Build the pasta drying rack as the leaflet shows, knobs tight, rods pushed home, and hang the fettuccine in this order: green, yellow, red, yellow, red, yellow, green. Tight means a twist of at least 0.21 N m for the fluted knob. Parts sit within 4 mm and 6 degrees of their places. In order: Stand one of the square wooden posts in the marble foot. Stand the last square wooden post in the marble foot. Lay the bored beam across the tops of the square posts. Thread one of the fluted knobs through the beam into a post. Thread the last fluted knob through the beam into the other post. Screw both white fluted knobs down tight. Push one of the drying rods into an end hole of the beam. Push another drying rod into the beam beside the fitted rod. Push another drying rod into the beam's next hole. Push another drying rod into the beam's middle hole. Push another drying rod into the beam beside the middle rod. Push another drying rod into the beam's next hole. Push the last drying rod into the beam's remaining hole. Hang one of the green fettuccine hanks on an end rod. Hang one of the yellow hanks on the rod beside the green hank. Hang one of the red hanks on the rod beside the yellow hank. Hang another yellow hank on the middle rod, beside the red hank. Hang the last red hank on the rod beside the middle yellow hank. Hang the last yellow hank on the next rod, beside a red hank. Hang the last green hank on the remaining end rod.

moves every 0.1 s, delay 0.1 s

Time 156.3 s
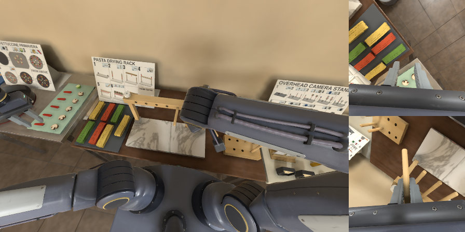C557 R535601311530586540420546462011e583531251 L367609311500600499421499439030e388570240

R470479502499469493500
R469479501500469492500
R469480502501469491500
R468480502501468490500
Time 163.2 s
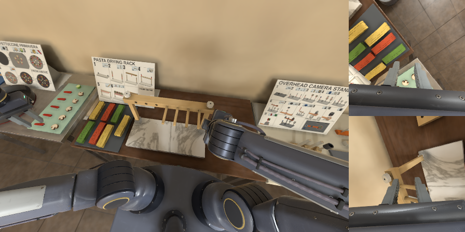C557 R544610314517576562462563433032e589534231 L367609311500600499421499439030e388571240

R531514499504530512500
R530516499505531511500
R528516499506531511500
R527517500507530511500
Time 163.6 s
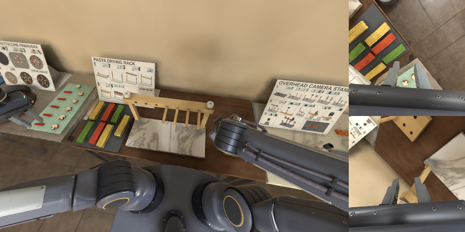C557 R557616314530578555425555463032e588533232 L367609311500600499421499439030e388571240

R528518499508530510500
R528520499509531509500
R528520500509530509500
R528521500510530508500
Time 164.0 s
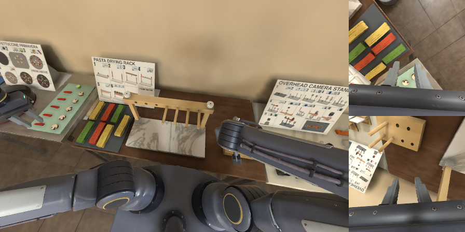C557 R569624314542577548410544507032e588532240 L367609311500600499421499439030e388571240

R528522500511530507500
R529522501512529507500
R530523501513530506500
R532525502514530505500
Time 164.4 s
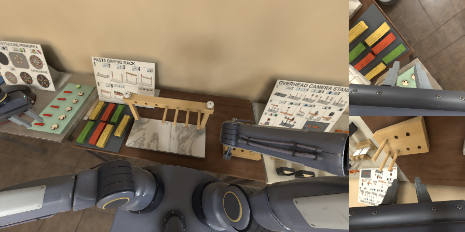C557 R581634315552576539419529552032e588533252 L367609311500600499421499439030e388571240

R533527503515528504500
R535530505515527504500
R533529506513523503500
R526524505510517501500e513518530
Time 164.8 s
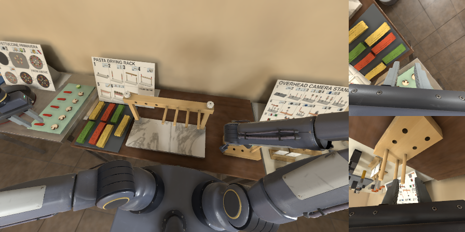C557 R596646317562573530448509585032e591538270 L367609311500600499421499439030e388571240

R518516504507511501500e511515521
R508507502e505507509
R502502500
hold
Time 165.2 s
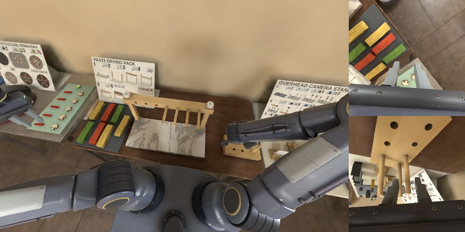C557 R604653319566571526464499593032e595543279 L367609311500600499421499439030e388571240

hold
R506505502
R511512504500500499500
R515517505500500499500
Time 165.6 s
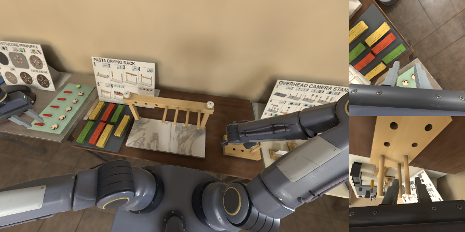C557 R604654319566571526464499593032e596544280 L367609311500600499421499439030e388571240

R516517505
R514514504
R510510502
R505505500
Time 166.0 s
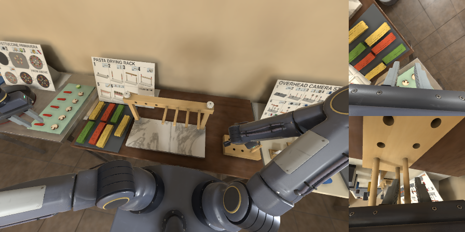C557 R610661322566570526464500593032e599549286 L367609311500600499421499439030e388571240

hold
hold
R500499499500500500468
hold
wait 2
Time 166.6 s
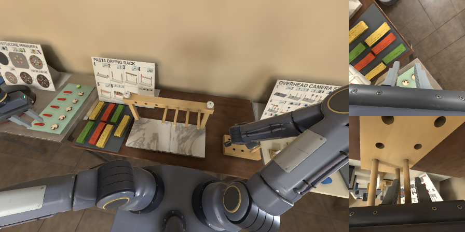C557 R611662322566570526464500593032e600550286 L367609311500600499421499439030e388571240

hold
hold
hold
hold
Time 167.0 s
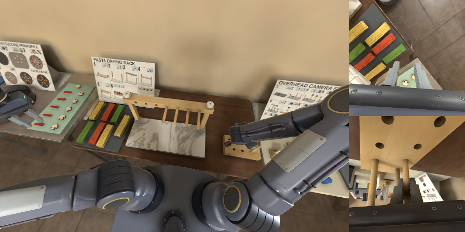C557 R611662322566570526464500593011e600550286 L367609311500600499421499439030e388571240

hold
R501494500
R500488500
R500482499
R500480499
